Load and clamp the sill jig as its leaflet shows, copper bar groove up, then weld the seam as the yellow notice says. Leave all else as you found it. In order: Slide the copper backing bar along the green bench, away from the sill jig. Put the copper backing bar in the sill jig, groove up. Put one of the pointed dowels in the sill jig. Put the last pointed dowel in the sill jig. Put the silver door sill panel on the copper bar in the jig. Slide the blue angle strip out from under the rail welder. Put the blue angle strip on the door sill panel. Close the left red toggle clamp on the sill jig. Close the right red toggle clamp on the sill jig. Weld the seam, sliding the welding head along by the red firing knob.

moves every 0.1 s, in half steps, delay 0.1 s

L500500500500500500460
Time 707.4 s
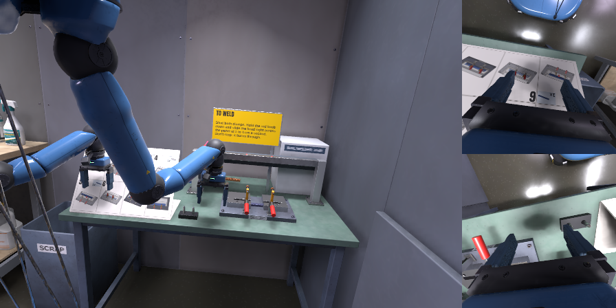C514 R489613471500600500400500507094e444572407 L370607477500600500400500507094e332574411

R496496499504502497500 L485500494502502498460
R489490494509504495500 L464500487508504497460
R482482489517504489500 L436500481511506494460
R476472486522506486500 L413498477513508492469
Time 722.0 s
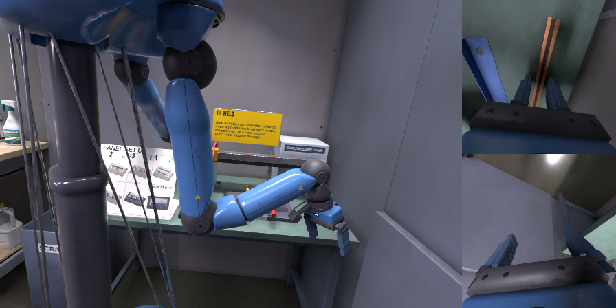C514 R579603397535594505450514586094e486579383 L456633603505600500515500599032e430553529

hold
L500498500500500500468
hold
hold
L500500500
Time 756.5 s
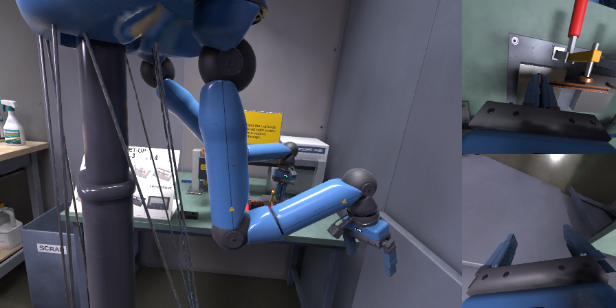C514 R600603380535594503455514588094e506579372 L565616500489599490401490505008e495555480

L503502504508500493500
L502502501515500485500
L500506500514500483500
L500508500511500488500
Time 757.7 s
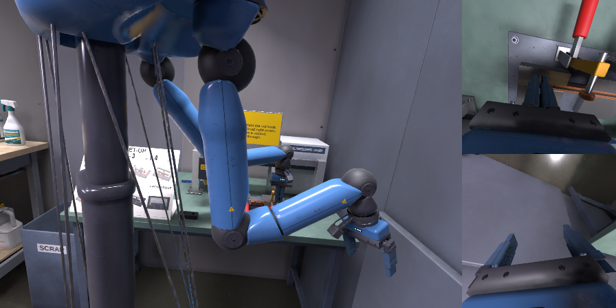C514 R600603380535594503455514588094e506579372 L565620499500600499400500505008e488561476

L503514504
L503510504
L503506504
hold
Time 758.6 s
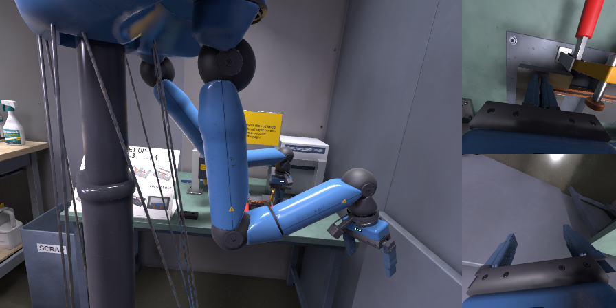C514 R600603380535594503455514588094e506579372 L565622499499600500400499505011e489561476

L503502504501500498540
L500502500500500500539
L498500499
hold
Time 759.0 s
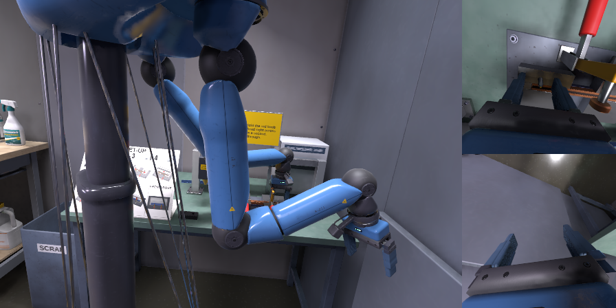C514 R600603380535594503455514588094e506579372 L565622500499600500400499505065e489561476

hold
hold
L500488500
L500464500
L502440505502498496500
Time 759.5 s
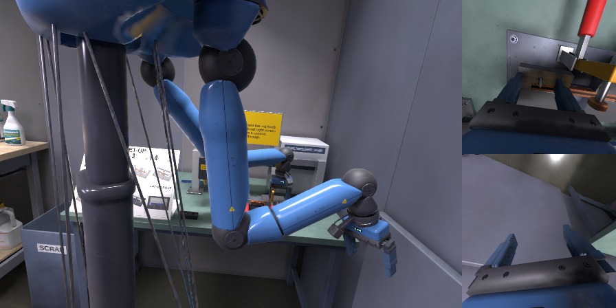C514 R600603380535594503455514588094e506579372 L565621500499600500400499505065e489561476

L502422517509494491500
L500412532516492488500
L502406547518490485500
L503402552520488481500
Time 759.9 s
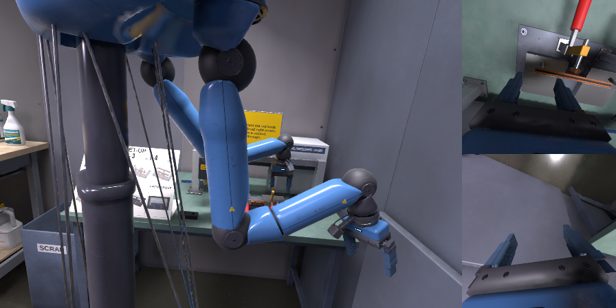C514 R600603380535594503455514588094e506579372 L565602505507599508400507501065e487562477

L503400552520488481500
L502400549520488481500
L503398548521486479500
L503400545521488479500
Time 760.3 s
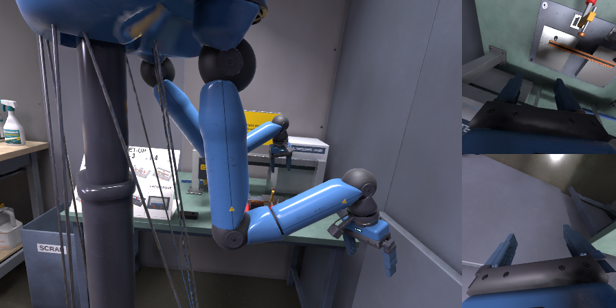C514 R600603380535594503455514588094e506579372 L566583515519596522402521494065e487562478

L502400547518488480500
L499400547517488482500
L495402545517490482500
L492402544516490479500
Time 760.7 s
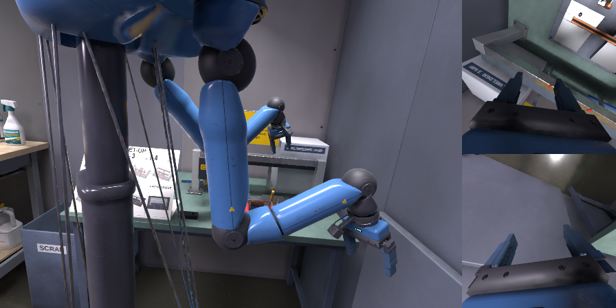C514 R600603380535594503455514588094e506579372 L566557526532586539408539489065e491558482

L493400542514490478500
L490400543513490480500
L486402547512490482500
L485404549512492482500
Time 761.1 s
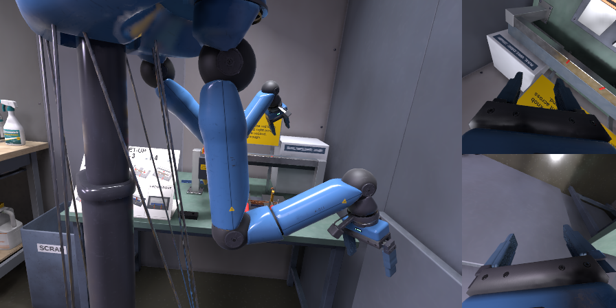C514 R600603380535594503455514588094e506579372 L564535536541576551417554487065e495553487

L483404552511492481500
L478408556511492481500
L473412561508492482500
L465420563505492482500
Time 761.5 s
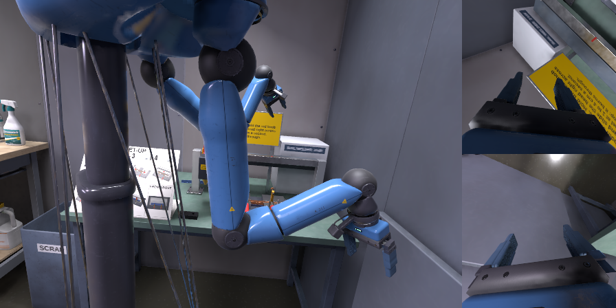C514 R600603380535594503455514588094e506579372 L560514548548565559426566487065e498545496

L454428566505492482500
L445440570502494483500
L437452573499494486500
L430466573496494486500
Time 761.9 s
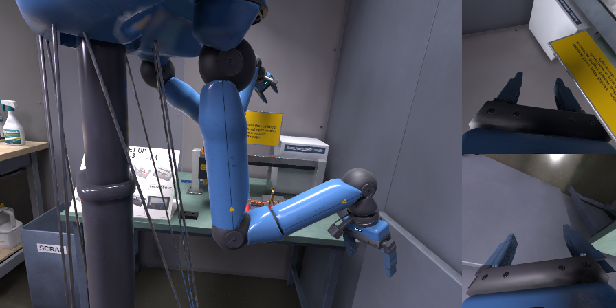C514 R600603380535594503455514588094e506579372 L549499564553557563436576485065e494539510

L425478573493496487500
L423492569492496489500
L420502566491494491500
L419514560490494492500
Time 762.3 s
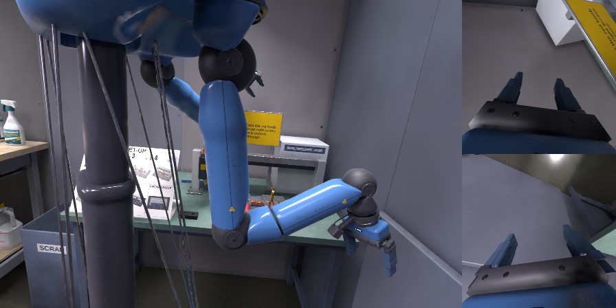C514 R600603380535594503455514588094e506579372 L532496580555555562444580478065e481538522

L417524555488496493500
L416532549487496495500
L412538543487494495500
L412546538486492497500
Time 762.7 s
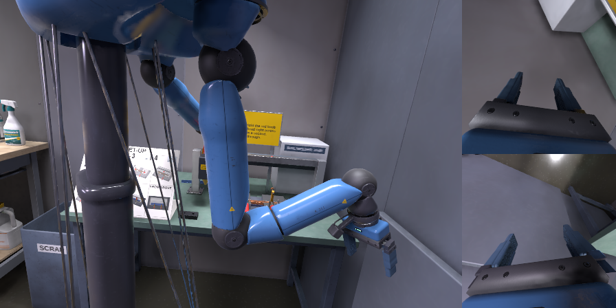C514 R600603380535594503455514588094e506579372 L516500591556558559448580470065e469540528

L414552535487492499500
L415558530486494501500
L417564525484494500500
L419566522483492502500
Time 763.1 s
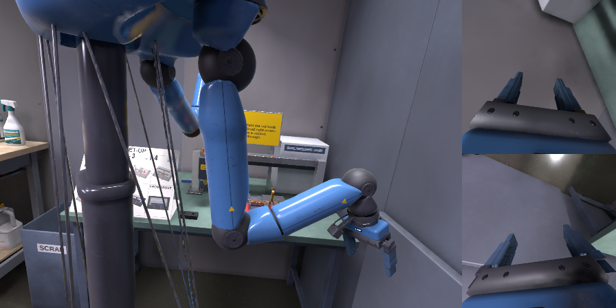C514 R600603380535594503455514588094e506579372 L494514599553564555452576457065e452546529

L420570520482492504500
L424574522482492504500
L426578523482492504500
L428580522481490505500
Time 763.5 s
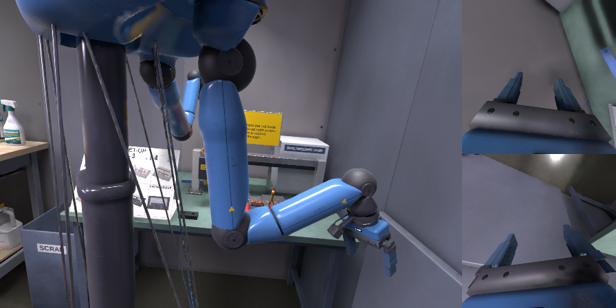C514 R600603380535594503455514588094e506579372 L479528604549572549453570446065e444550527

L429582518480490507500
L430582514480490507500
L430580511480490507500
L427576508479488509500
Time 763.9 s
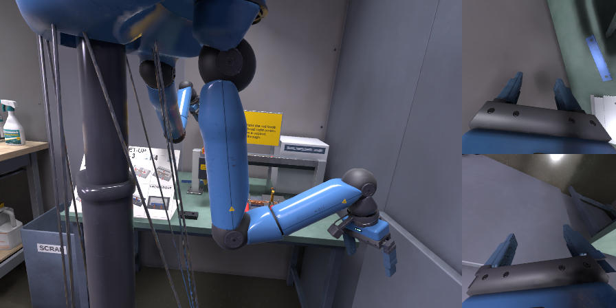C514 R600603380535594503455514588094e506579372 L461549608542582540455557431065e435553524

L425574504479488509500
L423574503479488509500
L418576503480488512500
L416574499480488512500
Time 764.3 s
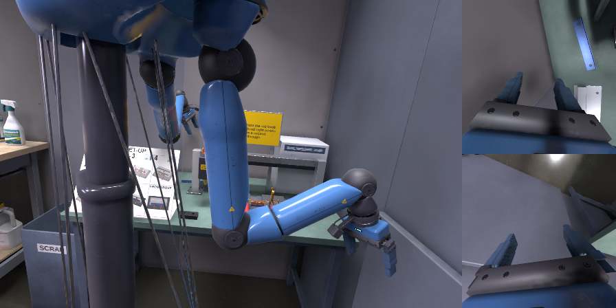C514 R600603380535594503455514588094e506579372 L446564609534589530458543420065e431553524

L417570493479488513500
L418568491481486514500
L418570491483486514500
L420570488483486514500
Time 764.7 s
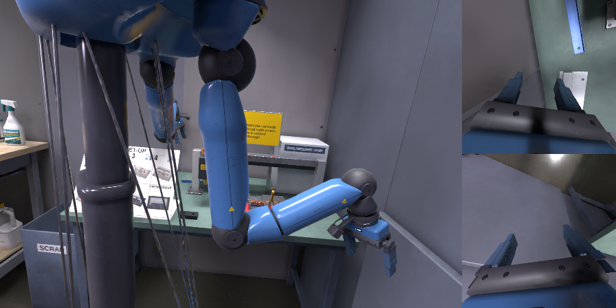C514 R600603380535594503455514588094e506579372 L427580608523596518463526411065e426553524

L421572481485486515500
L423574478487486516500
L423574474488486514500
L425574474488486514500
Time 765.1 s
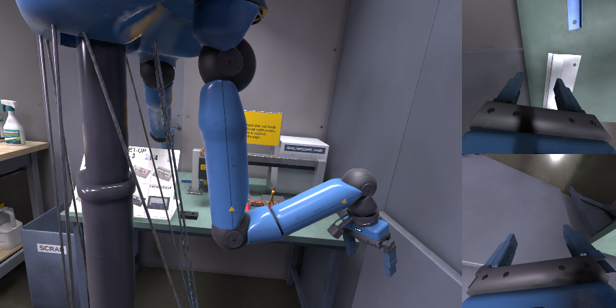C514 R600603380535594503455514588094e506579372 L409597605511599508471511405065e421552523

L429578475491488513500
L442570477493490512500
L461560480495492509500
L479540488
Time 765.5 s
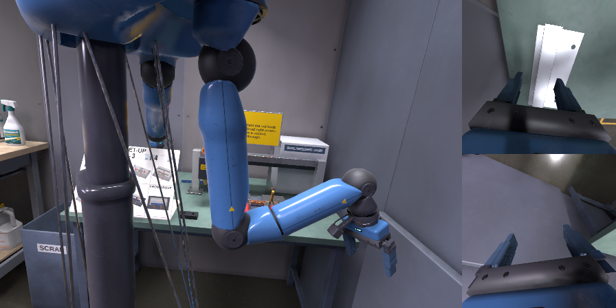C514 R600603380535594503455514588094e506579372 L394614599502600501479501402065e417552522

L494516494
hold
hold
hold
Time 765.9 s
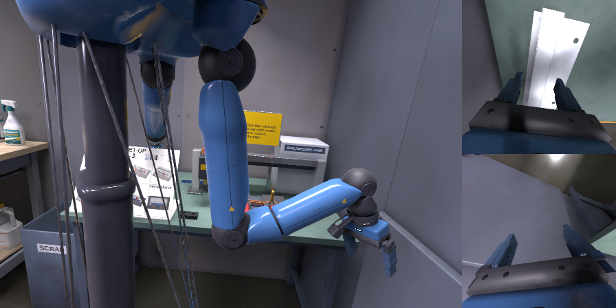C514 R600603380535594503455514588094e506579372 L391619598500600500481500402065e416552522

L500514500
L499530497
L499536497
L499538497
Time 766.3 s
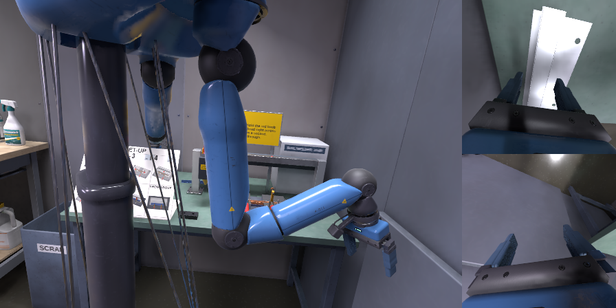C514 R600603380535594503455514588094e506579372 L391624597500600500481500402065e416552522

L500534500
L500526500
L500518500
L501512498
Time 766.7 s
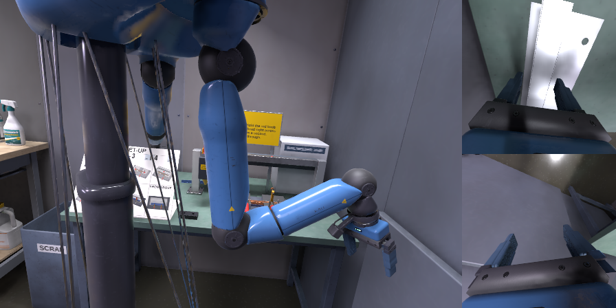C514 R600603380535594503455514588094e506579372 L391630597500600500481500402065e415550524

hold
hold
L500500500
hold
L500500500499500502460
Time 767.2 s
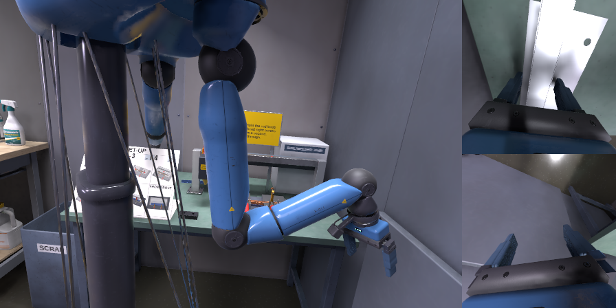C514 R600603380535594503455514588094e506579372 L391632597500600500481500402065e415550524

L500500500499500502460
L500498500500500500460
hold
L498500499500500500460
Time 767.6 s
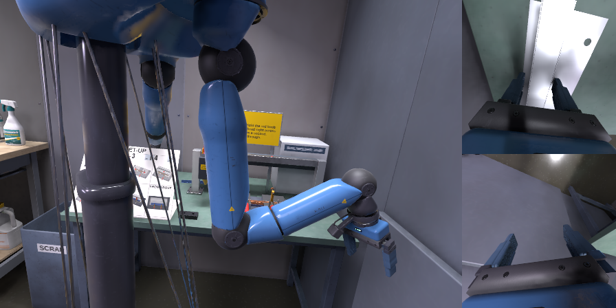C514 R600603380535594503455514588094e506579372 L391632597500600500481500402042e415550524

L500500500500500500460
L500500500
hold
L500498500
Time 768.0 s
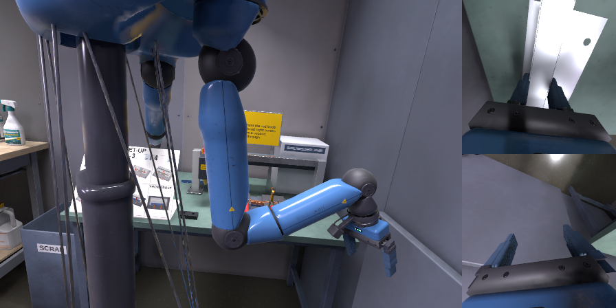C514 R600603380535594503455514588094e506579372 L391632597500600500481500402038e415550524

L500484500
L500470500
L499474502
L498484499
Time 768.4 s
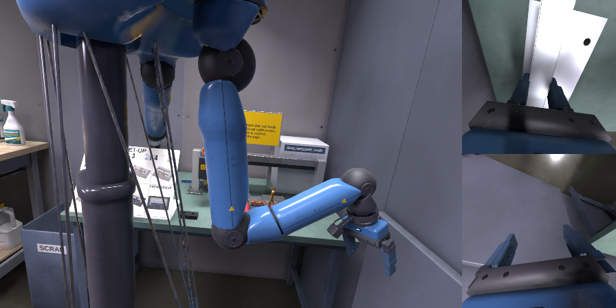C514 R600603381535594503455514588094e506579372 L391629597500600500481500402038e416551523

hold
L500494500
hold
hold
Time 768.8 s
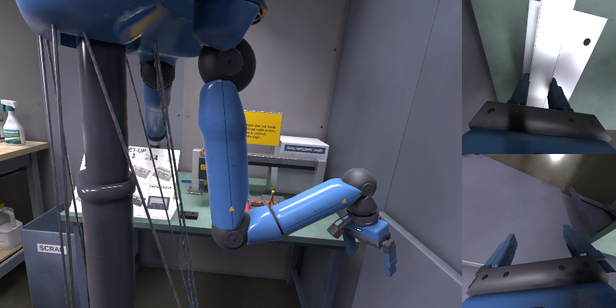C514 R600603381535594503455514588094e506579372 L391628597500600500481500402038e416551523

hold
L500494500
hold
hold
hold
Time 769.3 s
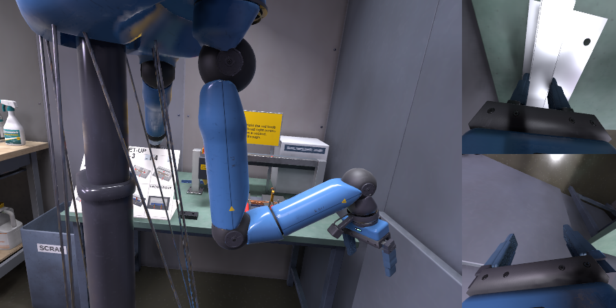C514 R600603381535594503455514588094e506579372 L391628597500600500481500402038e416551523

R501496498 L500492500
R501488498e500488500 L500482500e499486502
R501476498e498472499 L499470497e499472502
R501464498e498462499 L499458497e500460500
R498454499e502458501 L499450497e500460500
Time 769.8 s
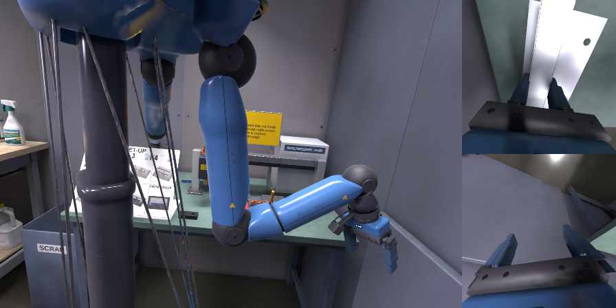C514 R600600381535594503455514588094e506576372 L391624597500600500481500402038e416548523

R498448499e504458500 L500442500e501460498
R501450498e504458500 L500446500e501460498
R501458498e502460501 L501454498e500458500
R501462498e500460500 L501456498e500458500
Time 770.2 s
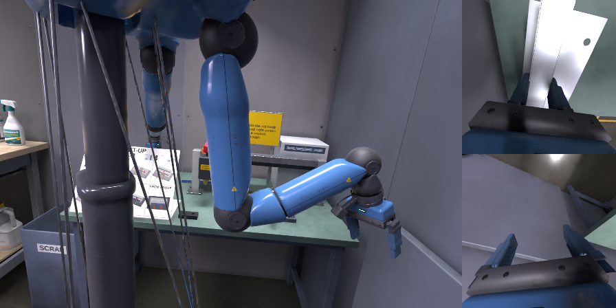C514 R600589381535594503455514588094e507566372 L391613597500600500481500402038e416539523

R501462498e500460500 L501456498e500458500
R501458498e500460500 L501454498e500458500
R500460500e500460500 L499456497e499458502
R500460500e500460500 L498456499e499458502
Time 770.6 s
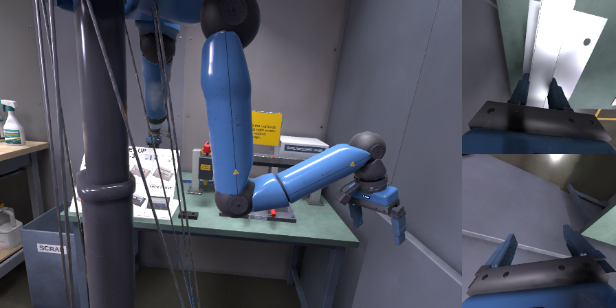C514 R600579381535594503455514588094e507555372 L391603597500600500481500402038e416528523

R499460497e500460500 L500454500e499460502
R499460497e500460500 L501456498e500460500
R501464498e498460499 L501460498e499458502
R501472498e496460500 L501466498e498456504
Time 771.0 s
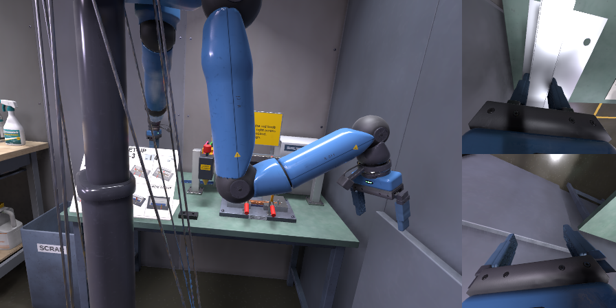C514 R600570381535594503455514588094e507546372 L391594597500600500481500402038e416519523

R501482498e496472500 L500476500e498468504
hold
hold
L516482484503500499500
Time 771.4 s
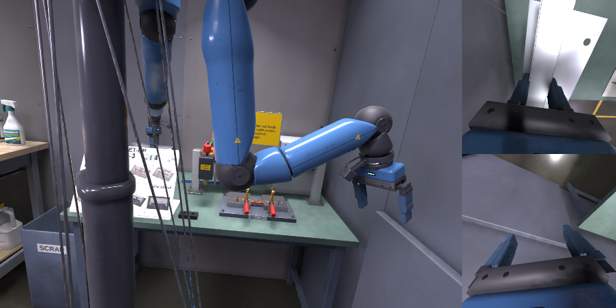C514 R600567380535594503455514588094e506542372 L391591597500600500481500402038e416514523

L534466468507500495500
L547456453510500494500
L552448447511500492500
L558446441512502491500
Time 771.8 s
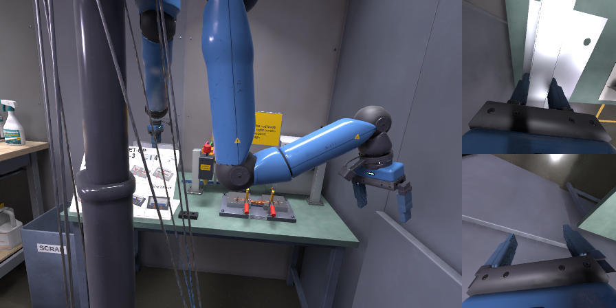C514 R600567381535594503455514588094e506542372 L397586592503600505481506402038e420525512

L562442438515502490500
L565442436515500490500
L566440434513500489500
L566440434513502489500
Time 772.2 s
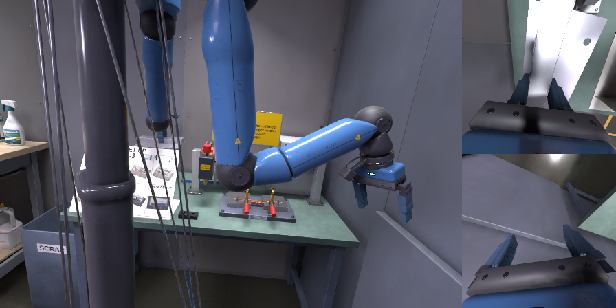C514 R600567380535594503455514588094e506542372 L411573578510598516481518403038e427536494

L567442437514502492500
L572444439514500492500
L578446442512500491500
L582450447511500492500
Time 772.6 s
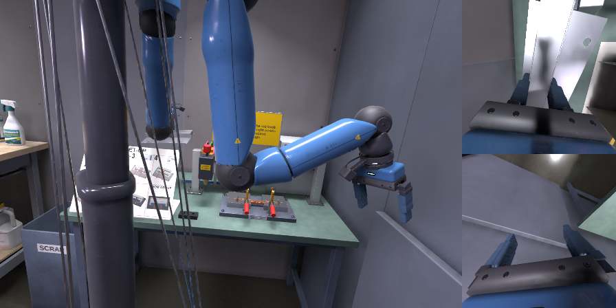C514 R600567380535594503455514588094e506542372 L429559562518594528483531406038e434542475

L584454451510500494500
L587460454510500494500
L589466460509498496500
L594468463508498498500
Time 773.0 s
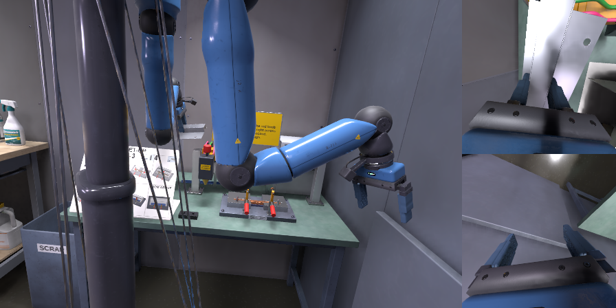C514 R600567380535594503455514588094e506542372 L447550552521591536485539409038e436543464

L599468466508500498500
L602470469506500497500
L605472471505498498500
L606476478507498499500
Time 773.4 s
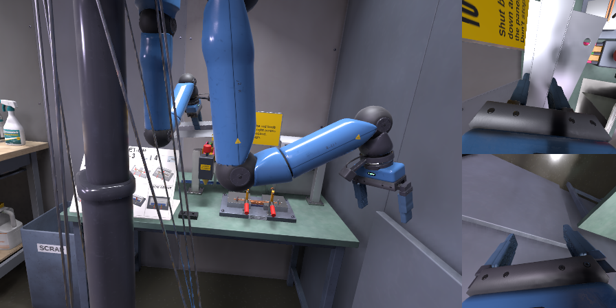C514 R600567380535594503455514588094e506542372 L466545545521589540487544411038e437543461

L607478484506500501500
L607482488505500503500
L606486490505498503500
L607492488503498504500
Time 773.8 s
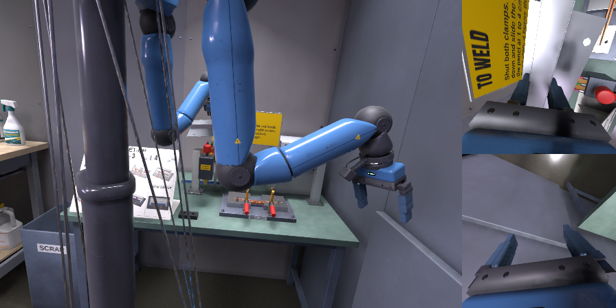C514 R600567380535594503455514588094e506542372 L490541541519587545488547413038e442542467

L608496487503500504500
R498500499 L606502486502498505500
L604510482499496506500
L596524475493494508500
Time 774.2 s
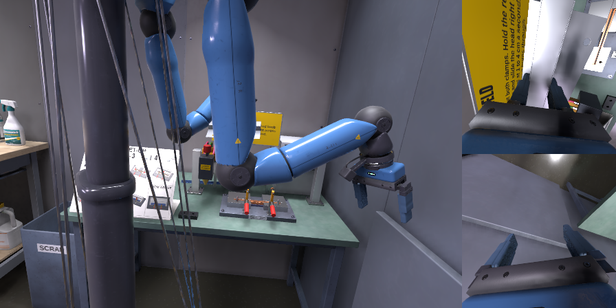C514 R600567381535594503455514588094e506542372 L514541538514587547488549413038e455540474

L585538470489494508500
L568558464484492507500
L549576461480492507500
L533590461477494505500
